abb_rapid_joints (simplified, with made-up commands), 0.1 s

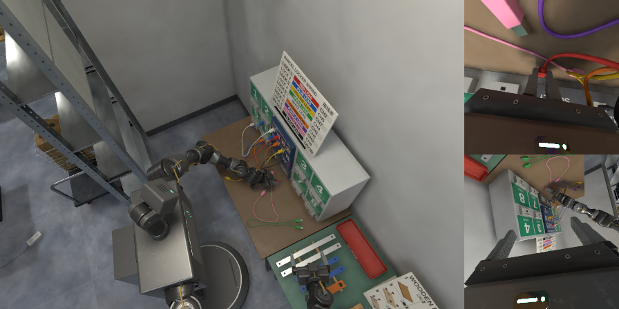R joints 79 56 -82 109 -40 16 70, 541 -171 399, 18 80 -57, -98 22 0, 110. L joints 28 39 -63 75 -6 -32 70, 598 332 26, 67 -4 -74, 6 100 0, 15. Torso joints 924. Base. Camera 308 -339 1643, 5 50 -86, 96 -26 -10
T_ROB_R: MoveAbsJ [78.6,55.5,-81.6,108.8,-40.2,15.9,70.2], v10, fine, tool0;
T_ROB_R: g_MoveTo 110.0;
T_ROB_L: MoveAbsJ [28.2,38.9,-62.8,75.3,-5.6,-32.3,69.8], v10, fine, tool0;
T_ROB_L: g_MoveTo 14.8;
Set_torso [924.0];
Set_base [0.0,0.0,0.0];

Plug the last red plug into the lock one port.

T_ROB_R: MoveAbsJ [78.8,55.6,-81.5,108.9,-40.4,15.9,70.4], v10, fine, tool0;
T_ROB_L: MoveAbsJ [26.9,42.4,-64.5,84.5,-3.9,-36.6,70.4], v400, fine, tool0;
T_ROB_L: g_MoveTo 0.0;
Set_torso [922.6];
